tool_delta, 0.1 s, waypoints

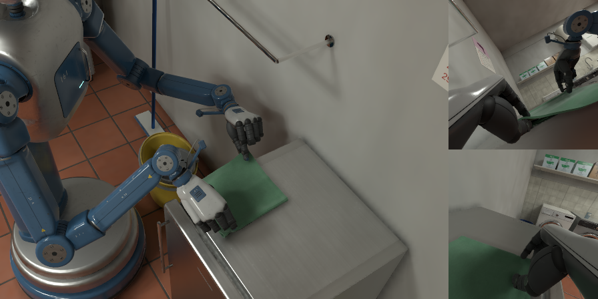R 64 1295 848, 42 91 5, 54 -20 -82, 26, tips 21 34 177, 22 99 178, 9 62 105, -14 57 94, -31 55 85. L 136 1293 1112, 27 55 -79, -29 83 48, 0, tips 20 -46 176, 25 -66 176, 9 -64 89, -14 -61 80, -32 -59 73. Camera 2176, 3 75 66, 100 -4 0

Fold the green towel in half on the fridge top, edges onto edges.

R499499501499500500501t499499500i500500500m500500500r500500500l500500500 L500500500499500500500t505476492i503522489m500500500r500500500l501500500
